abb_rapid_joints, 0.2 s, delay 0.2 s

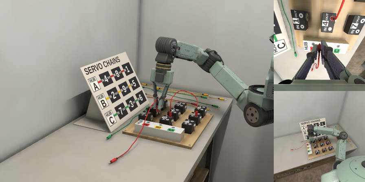R joints 36 115 -67 103 -59 96 163, 623 201 129, 3 15 -99, -100 -6 -4, 9. Torso joints 530. Base. Camera 175 1448 604, 38 -87 -30, -91 -41 3
MoveAbsJ [36.0,114.7,-66.6,103.0,-59.2,96.0,162.7], vmax, fine, tool0;
g_MoveTo 9.2;
Set_torso [529.8];
Set_base [0.0,0.0,0.0];

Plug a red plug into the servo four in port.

MoveAbsJ [44.1,113.0,-62.3,111.2,-56.8,96.2,163.7], vmax, fine, tool0;
g_MoveTo 4.7;
Set_base [0.0,-0.1,0.0];
